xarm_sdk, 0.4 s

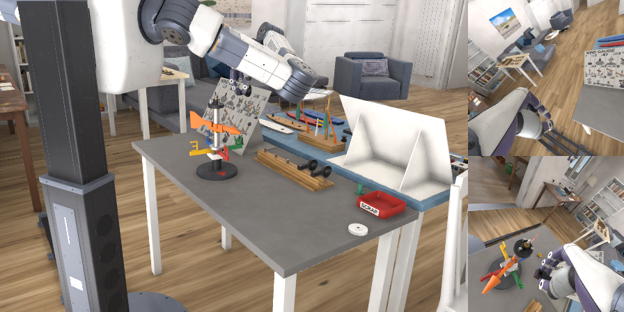R 497 -175 318, -3 0 -100, 14 99 0, 10, tips 15 34 124, 23 59 125, 6 58 125, -10 42 56, -22 42 51. L 419 401 513, 5 -13 -99, -94 -35 0, 0, tips 15 -38 125, 16 -56 126, 6 -44 74, -10 -40 66, -22 -39 59. Base. Camera -754 -812 598, 82 44 -36, 47 -88 0
right.set_servo_cartesian([496.6, -175.0, 317.5, -179.9, -1.7, 171.9])
right.set_gripper_position(88)
right.move_thumb(14.7, 33.6, 124.0)
right.move_index(23.4, 59.1, 125.3)
right.move_middle(6.4, 57.9, 125.0)
right.move_ring(-9.9, 42.1, 56.2)
right.move_little(-21.6, 41.5, 51.2)
left.set_servo_cartesian([418.7, 401.4, 512.8, -179.9, -8.1, -69.7])
left.set_gripper_position(0)
left.move_thumb(15.1, -38.3, 124.6)
left.move_index(16.0, -55.7, 125.8)
left.move_middle(6.3, -43.5, 74.4)
left.move_ring(-9.6, -40.4, 66.2)
left.move_little(-21.6, -39.4, 59.0)
base.move(0.0, 0.0, 0.0)

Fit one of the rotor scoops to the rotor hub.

right.set_servo_cartesian([465.9, -107.8, 319.9, -180.9, 0.5, 177.6])
right.set_gripper_position(0)
right.move_thumb(16.2, 46.7, 119.5)
right.move_index(22.0, 50.9, 122.6)
right.move_middle(6.0, 51.6, 122.3)
right.move_ring(-10.0, 42.3, 55.9)
right.move_little(-20.9, 40.7, 52.0)
left.set_servo_cartesian([418.7, 401.7, 512.8, -179.9, -8.2, -69.7])
left.set_gripper_position(4)
left.move_thumb(14.5, -38.6, 124.4)
left.move_index(15.8, -55.8, 125.8)
left.move_middle(6.3, -43.6, 74.6)
left.move_ring(-9.7, -40.8, 65.5)
left.move_little(-21.3, -39.3, 59.3)
